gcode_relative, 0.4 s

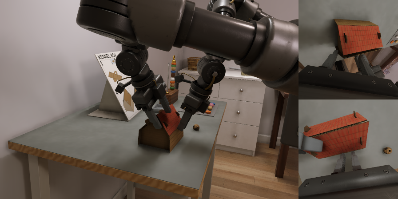R 424 61 60, 35 4 -94, 13 -99 0, 19. L 458 142 105, -25 -45 -86, 5 -89 45, 63. Camera 112 774 346, 51 -82 -25, -84 -54 4

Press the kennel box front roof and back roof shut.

T1 G91 G1 X0.0 Y0.0 Z0.0 A0.0 B0.0 C0.0 S18.9
T2 G91 G1 X1.7 Y0.4 Z-2.2
